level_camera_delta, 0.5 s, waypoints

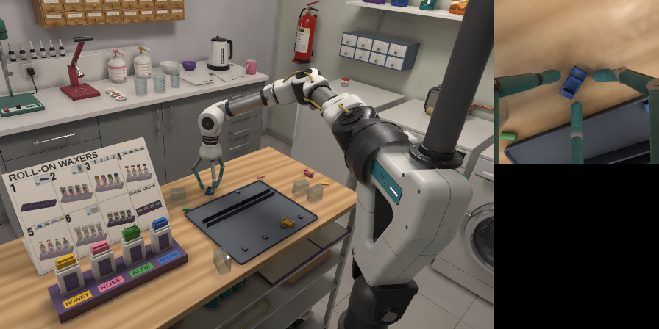R -100 789 1184, 0 100 0, 98 0 -22, 46, tips 0 -30 199, 25 15 200, -25 15 199. Base. Camera 811, 3 49 87, 100 -6 0

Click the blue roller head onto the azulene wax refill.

R500507499500500500501t500500500i500500500m500500500 B500500500
